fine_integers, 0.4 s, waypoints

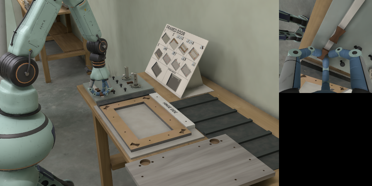R 335 152 8, 0 0 -100, 100 0 0, 17, tips 0 -19 133, 13 9 131, -12 8 131. Base. Camera -71 -1340 699, 34 84 -41, 92 -40 -5
33456,15235,752,-22235,-22187,-14,1699,0,-1885,13263,1315,918,13093,-1215,809,13057,0,0,0

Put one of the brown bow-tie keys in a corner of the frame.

33456,15235,952,-22090,-22329,-8,1516,0,-1685,13162,1310,733,13108,-1313,709,13054,0,-5,-1
